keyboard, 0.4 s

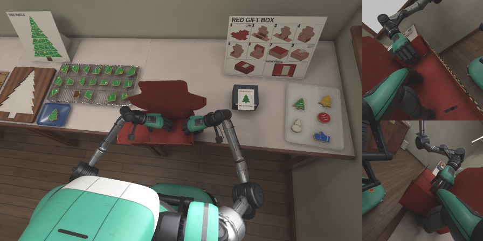R -57 947 316, -19 98 0, -98 -19 -2, 25, tips 15 31 123, 21 71 125, 4 71 125, -13 68 121, -28 70 109. L -225 947 340, 1 100 1, -100 1 0, 82, tips 16 2 124, 21 -95 125, 4 -94 125, -12 -95 122, -28 -96 107. Base. Camera 1764, -11 92 38, 99 12 0

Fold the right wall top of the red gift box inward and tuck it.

R> r3 w1 z4 thumb 0 -2 0 index 0 2 0 ring 0 1 0 L> x16 thumb -1 -1 -1
